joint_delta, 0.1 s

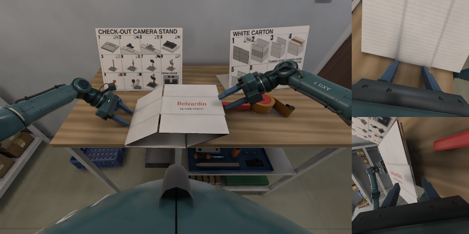R joints 66 50 -71 74 -53 70 -169, 532 -191 968, 0 80 -60, -2 -60 -80, 56. L joints 62 44 -75 65 116 -68 -84, 541 216 866, 0 -65 -76, -100 1 -1, 60. Torso joints 425. Base. Head 0 48. Camera 108 0 1351, 67 0 -74, 0 -100 0

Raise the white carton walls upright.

R491492501502500488499500 L499501500502498504500501
